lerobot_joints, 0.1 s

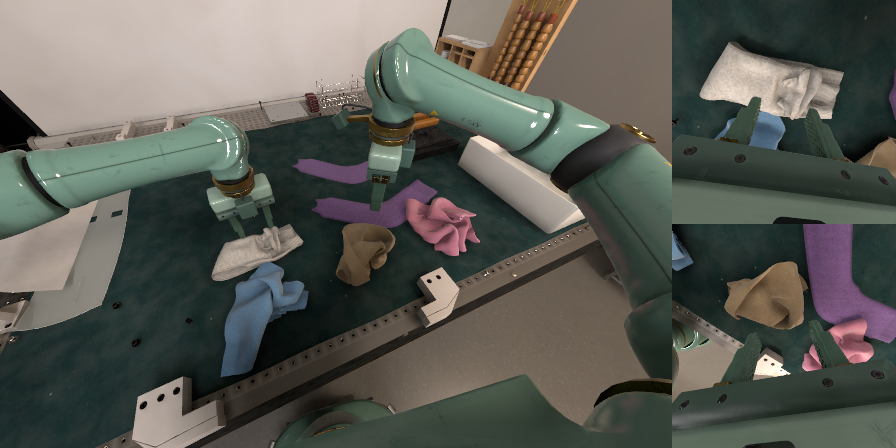R joints 94 39 -70 106 139 -135 53, 487 -177 984, 0 0 -100, 89 -45 0, 60. L joints 100 23 -96 88 121 -101 111, 536 89 892, 0 0 -100, 25 -97 0, 55. Torso joints 259. Base. Camera 175 -17 1290, 63 -15 -76, -22 -97 0
{"right_j1.pos": 93.7, "right_j2.pos": 39.1, "right_j3.pos": -70.3, "right_j4.pos": 106.2, "right_j5.pos": 138.9, "right_j6.pos": -134.9, "right_j7.pos": 53.0, "right_grip.pos": 54, "left_j1.pos": 100.3, "left_j2.pos": 22.9, "left_j3.pos": -95.7, "left_j4.pos": 87.9, "left_j5.pos": 120.6, "left_j6.pos": -101.1, "left_j7.pos": 111.1, "left_grip.pos": 50, "t1.pos": 259.4, "forward.pos": 0.0, "left.pos": 0.0, "turn_left.pos": 0.0}

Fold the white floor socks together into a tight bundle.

{"right_j1.pos": 93.7, "right_j2.pos": 39.1, "right_j3.pos": -70.3, "right_j4.pos": 106.2, "right_j5.pos": 138.9, "right_j6.pos": -134.9, "right_j7.pos": 53.0, "right_grip.pos": 54, "left_j1.pos": 100.9, "left_j2.pos": 27.1, "left_j3.pos": -95.2, "left_j4.pos": 91.7, "left_j5.pos": 121.7, "left_j6.pos": -102.5, "left_j7.pos": 107.5, "left_grip.pos": 55, "t1.pos": 259.4, "forward.pos": 0.0, "left.pos": 0.0, "turn_left.pos": 0.0}
